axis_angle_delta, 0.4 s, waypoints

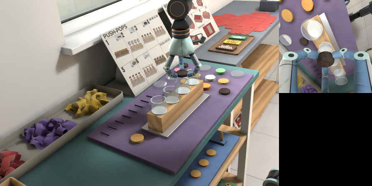R 404 106 152, 0 0 -100, -53 85 0, 39, tips 0 -27 132, 24 13 132, -25 13 132. Base. Camera -99 985 651, 55 -68 -48, -81 -58 -10

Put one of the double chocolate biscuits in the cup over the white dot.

position: 0.1 0.0 -0.9; rotation: -0.01 0.88 -0.47 0.5; gripper: 2.5; thumb: 0.0 0.7 -0.3; index: -1.0 -0.5 -0.5; middle: 1.0 -0.6 -0.5
base: 0.0 0.0 0.0
